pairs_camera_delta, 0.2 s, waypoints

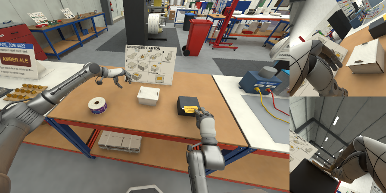R 295 85 597, 11 -43 90, -3 -90 -43, 0, tips 17 41 134, 25 53 135, 6 54 135, -11 46 60. L -123 -90 729, 38 53 76, -82 57 1, 51, tips 11 -5 133, 25 -72 135, 6 -72 136, -10 -56 129. Base. Camera 1427, 0 -72 -69

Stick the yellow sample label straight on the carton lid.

R: position x=-1 y=-1 z=-3 rotation rx=-1.0 ry=+4.2 rz=-4.3 thumb thumb_x=+0 thumb_y=+14 thumb_z=-5 index index_x=-1 index_y=-6 index_z=-2 middle middle_x=+0 middle_y=-5 middle_z=-3 ring ring_x=+0 ring_y=+1 ring_z=+0 | L: position x=+0 y=+0 z=-1 grip=-1 thumb thumb_x=+2 thumb_y=+0 thumb_z=+0 index index_x=-1 index_y=+0 index_z=+0 middle middle_x=+0 middle_y=+0 middle_z=+0 ring ring_x=+0 ring_y=+0 ring_z=+0 | base forward=+0 left=+0 turn_left=+0.0
